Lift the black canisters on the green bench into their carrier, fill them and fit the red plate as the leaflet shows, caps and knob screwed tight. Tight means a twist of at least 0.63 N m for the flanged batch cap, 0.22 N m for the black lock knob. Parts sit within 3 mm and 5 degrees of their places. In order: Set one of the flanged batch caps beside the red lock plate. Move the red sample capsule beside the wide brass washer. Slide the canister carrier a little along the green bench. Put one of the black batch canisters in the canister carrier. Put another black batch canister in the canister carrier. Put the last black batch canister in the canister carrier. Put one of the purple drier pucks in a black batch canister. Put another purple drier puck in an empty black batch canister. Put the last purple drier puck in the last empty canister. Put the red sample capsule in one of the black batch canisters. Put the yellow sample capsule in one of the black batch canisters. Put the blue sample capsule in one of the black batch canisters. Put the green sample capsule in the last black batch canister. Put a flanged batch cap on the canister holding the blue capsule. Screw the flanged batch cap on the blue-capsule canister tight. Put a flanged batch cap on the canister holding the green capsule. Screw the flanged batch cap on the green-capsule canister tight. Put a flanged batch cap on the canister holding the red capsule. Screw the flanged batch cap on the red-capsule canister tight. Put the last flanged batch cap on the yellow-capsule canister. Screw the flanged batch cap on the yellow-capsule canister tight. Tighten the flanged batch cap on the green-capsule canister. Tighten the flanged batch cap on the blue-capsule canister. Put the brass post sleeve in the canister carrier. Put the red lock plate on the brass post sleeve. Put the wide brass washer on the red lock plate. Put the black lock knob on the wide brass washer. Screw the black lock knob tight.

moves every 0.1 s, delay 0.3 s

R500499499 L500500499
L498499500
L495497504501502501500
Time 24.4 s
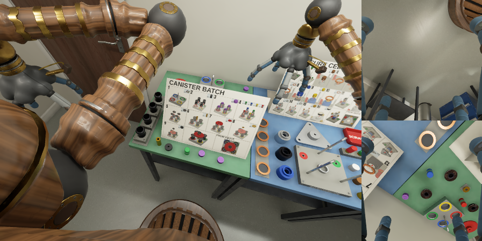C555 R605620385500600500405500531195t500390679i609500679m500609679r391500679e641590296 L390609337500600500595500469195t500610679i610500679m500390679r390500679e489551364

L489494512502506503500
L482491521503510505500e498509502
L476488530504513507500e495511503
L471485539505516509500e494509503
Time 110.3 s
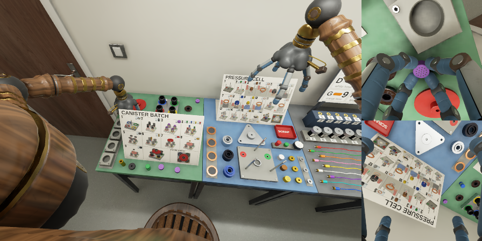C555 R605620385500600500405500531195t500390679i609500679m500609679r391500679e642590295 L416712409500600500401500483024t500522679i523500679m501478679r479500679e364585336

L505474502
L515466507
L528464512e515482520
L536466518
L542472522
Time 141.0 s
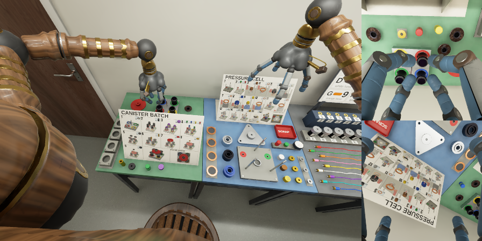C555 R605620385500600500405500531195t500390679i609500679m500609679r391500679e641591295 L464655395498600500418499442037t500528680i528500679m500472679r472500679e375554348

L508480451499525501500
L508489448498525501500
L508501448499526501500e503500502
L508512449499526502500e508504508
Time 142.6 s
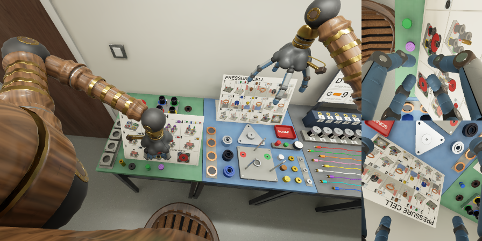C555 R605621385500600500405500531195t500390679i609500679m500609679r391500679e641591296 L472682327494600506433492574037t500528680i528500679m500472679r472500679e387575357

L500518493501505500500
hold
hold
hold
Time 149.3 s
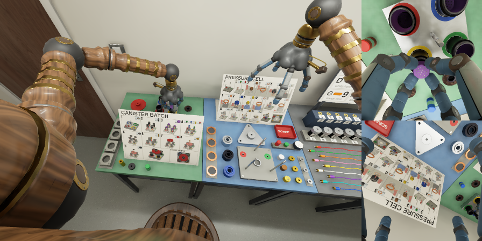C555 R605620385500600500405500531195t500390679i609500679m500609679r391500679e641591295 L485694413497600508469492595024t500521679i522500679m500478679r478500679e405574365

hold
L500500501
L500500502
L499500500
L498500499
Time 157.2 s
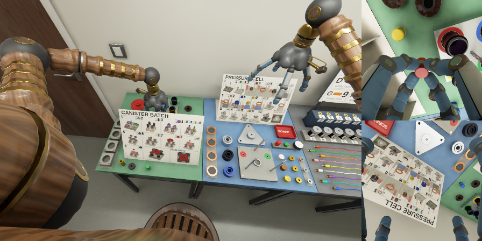C555 R605620385500600500405500531195t500390679i609500679m500609679r391500679e641590296 L465687401500600501470499596019t500519678i519500679m500480678r480500678e385566356

L499502520500504500500
L499502510
hold
L501499498
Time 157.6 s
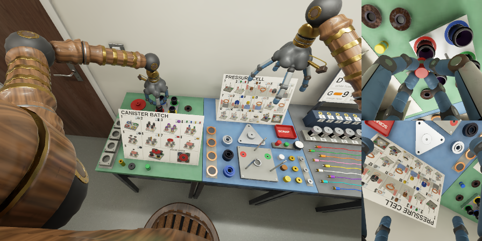C555 R605620385500600500405500531195t500390679i609500679m500609679r391500679e641590295 L464684415500600499481501598019t500519678i519500679m500480678r480500678e389566358

hold
L500501499
L500510499
L500518499
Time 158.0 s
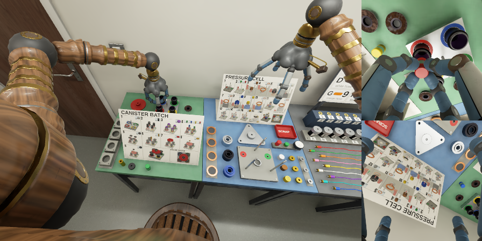C555 R605620385500600500405500531195t500390679i609500679m500609679r391500679e641590295 L464684416500600500482500598019t500519678i519500679m500480678r480500678e389567359

L500519499
L500516499e509511504
L500509498
L500501499
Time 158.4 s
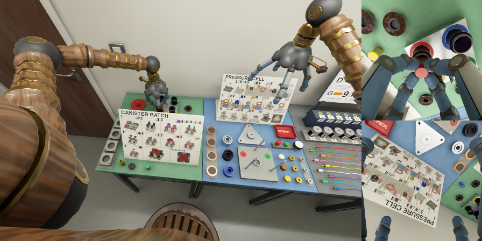C555 R605620385500600500405500531195t500390679i609500679m500609679r391500679e641590295 L464691416500600500482500598019t500519678i519500679m500480678r480500678e390571359

hold
hold
Lt500493497i489501495m500510495r510499495
Lt500498499i496500498m500503498r503500498
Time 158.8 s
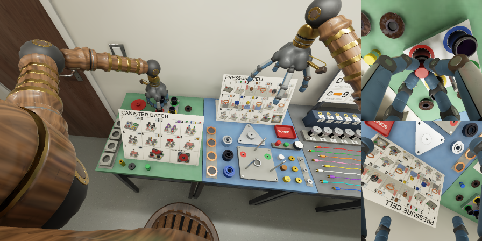C555 R605620385500600500405500531195t500390679i609500679m500609679r391500679e641591295 L464694416500600500482500598019t500519678i519500678m500480678r480500678e391573359

Lt500501500i501500500m500499500r499500500
Lt500501500m500499500r499500500
Lt500502500i502500500m500499500r499500500
Lt500502500i503500500m500498500r498500500
Lt500504499i504500500m500496499r497500499
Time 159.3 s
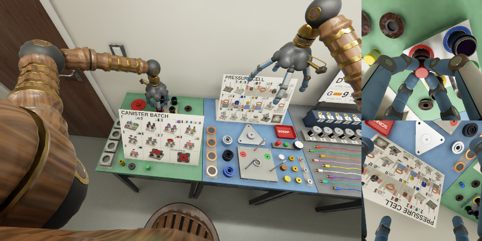C555 R605620385500600500405500531195t500390679i609500679m500609679r391500679e641591295 L464694416500600500482500598022t500520679i520500679m500479679r478500679e391573359

Li504500500m500497499
Lt500502500i503500500m500498500r498500500
Lt500501501m500499501
Lt500504501i505500501m500496501r496500501
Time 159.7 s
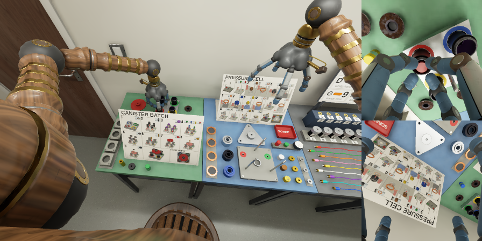C555 R605620385500600500405500531195t500390679i609500679m500609679r391500679e641591295 L464694416500600500482500598028t500524678i523500678m500476678r476500678e391573359

L500497499t500505500m500496500r495500500
L500494499m500496500r496500500
L500491499
L501491498
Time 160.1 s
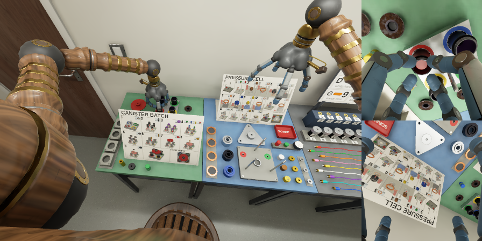C555 R605620385500600500405500531195t500390679i609500679m500609679r391500679e641591295 L464694416500600500482500598036t500528679i528500679m500472679r472500679e391573359

L501494498
hold
hold
hold
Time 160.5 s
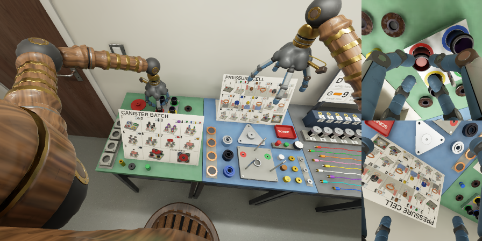C555 R605620385500600500405500531195t500390679i609500679m500609679r391500679e641591295 L464691416500600500482500598040t500530679i529500679m500470679r470500679e390571359

L494495489500497500500
L487492479500493500500
L481496469500488500500e480494488
L477503462500484500500e477495485
L476510461500482500500
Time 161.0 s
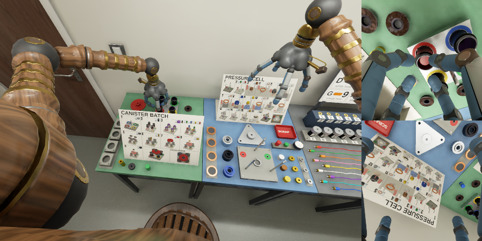C555 R605620385500600500405500531195t500390679i609500679m500609679r391500679e641591295 L461689411500600500476500597040t500530679i529500679m500470679r470500679e386569356

L477515463499483500500
L483518472499487500500
L490519482499491500500
L496511491
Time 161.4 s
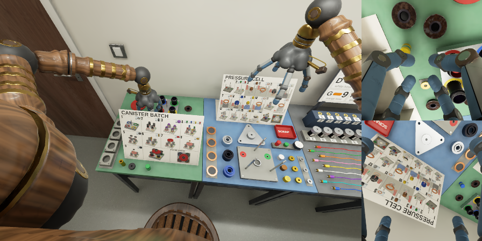C555 R605620385500600500405500531195t500390679i609500679m500609679r391500679e641591296 L451693396500600500452500588040t500530679i529500679m500470679r470500679e374569348

hold
L501499499
hold
L500500499
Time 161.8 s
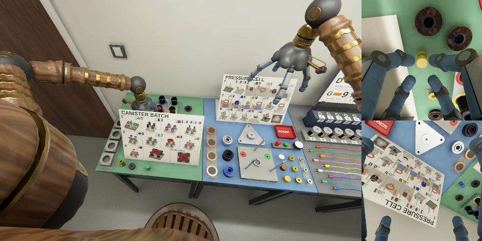C555 R605620385500600500405500531195t500390679i609500679m500609679r391500679e641591295 L448699391500600499445501584040t500530679i529500679m500470679r470500679e372573345

L500508499501500500500e504505503
L500516499e506510504
L500517499
L500514498
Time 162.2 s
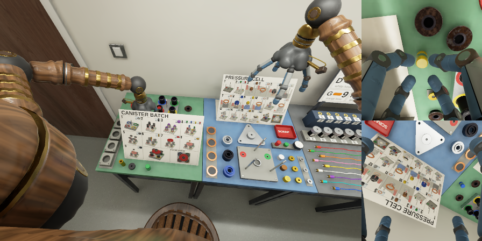C555 R605620385500600500405500531195t500390679i609500679m500609679r391500679e641591295 L448700391500600500445500584040t500530679i529500679m500470679r470500679e372573346

L501508498
hold
L500498499
Lt500498500i496500499m500502500r502500500
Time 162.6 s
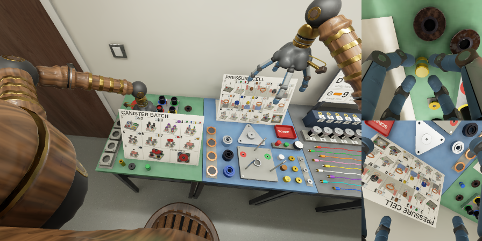C555 R605620385500600500405500531195t500390679i609500679m500609679r391500679e641591295 L448707391500600500445500584040t500530679i529500679m500470679r470500679e373578346

Lt500492500i490500499m500508500r508500500
Lt500489500i487500499m500511500r511500500
Lt500489500i493500500m500512500r512500500
Lt500495500i495500500m500506500r505500500
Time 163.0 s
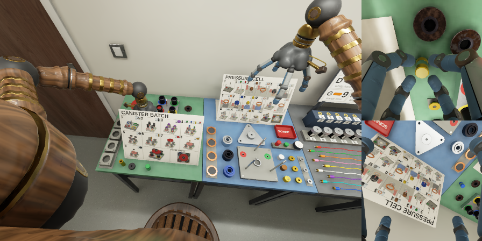C555 R605620385500600500405500531195t500390679i609500679m500609679r391500679e641591295 L448707391500600500445500584035t500527679i526500679m500472679r473500679e373577346

Lt500499499i496501498m500503498r503500498
Lt500495496i490501494m500508494r509500494
Lt500491495i485500492m500513492r514500492
Lt500490494i485500491m500514492r516500491
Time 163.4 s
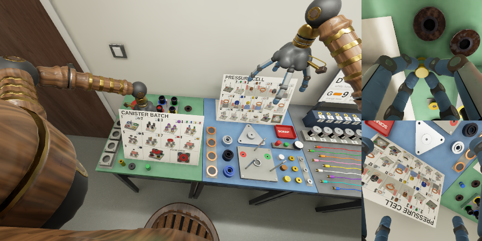C555 R605620385500600500405500531195t500390679i609500679m500609679r391500679e641591295 L448706391500600500445500584022t500520680i520500680m500479680r479500680e373577346

Lr515500492
hold
Li485500492
hold
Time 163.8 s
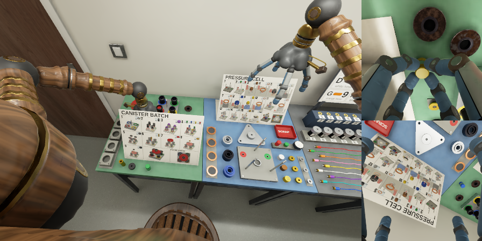C555 R605620385500600500405500531195t500390679i609500679m500609679r391500679e641591295 L448707391500600500445500584020t500519678i518500678m500480678r480500679e373577346

L501497499
L502488499
L504476501501501500500
L513466507501504500500
L523461512500506500500e517477516
